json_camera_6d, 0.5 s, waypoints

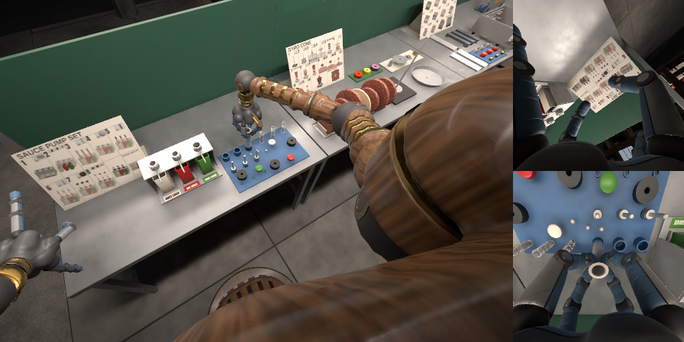R -43 -193 1079, -1 51 86, -97 -22 12, 24, tips 0 -21 179, 20 0 181, 0 23 180, -23 0 180. L -642 192 690, -38 -22 90, -86 43 -26, 57, tips 0 39 179, 146 0 158, 0 -38 179, -145 0 158. Base. Camera 1773, 0 -52 -86
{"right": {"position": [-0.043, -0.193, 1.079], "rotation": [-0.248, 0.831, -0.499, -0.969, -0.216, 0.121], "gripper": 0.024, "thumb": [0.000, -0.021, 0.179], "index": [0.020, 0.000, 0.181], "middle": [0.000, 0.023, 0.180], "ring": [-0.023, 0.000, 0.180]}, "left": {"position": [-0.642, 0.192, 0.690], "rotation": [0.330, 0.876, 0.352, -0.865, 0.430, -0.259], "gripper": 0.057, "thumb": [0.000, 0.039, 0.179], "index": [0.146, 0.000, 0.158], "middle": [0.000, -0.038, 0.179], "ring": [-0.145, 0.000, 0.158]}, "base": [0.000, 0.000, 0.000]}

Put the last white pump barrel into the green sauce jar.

{"right": {"position": [-0.072, -0.226, 0.997], "rotation": [-0.248, 0.830, -0.500, -0.969, -0.214, 0.125], "gripper": 0.007, "thumb": [0.000, -0.010, 0.173], "index": [0.005, 0.000, 0.171], "middle": [0.000, 0.008, 0.171], "ring": [-0.007, 0.000, 0.171]}, "left": {"position": [-0.641, 0.192, 0.689], "rotation": [0.327, 0.876, 0.355, -0.865, 0.429, -0.260], "gripper": 0.058, "thumb": [0.000, 0.039, 0.179], "index": [0.146, 0.000, 0.158], "middle": [0.000, -0.039, 0.179], "ring": [-0.146, 0.000, 0.158]}, "base": [0.000, 0.001, -0.001]}
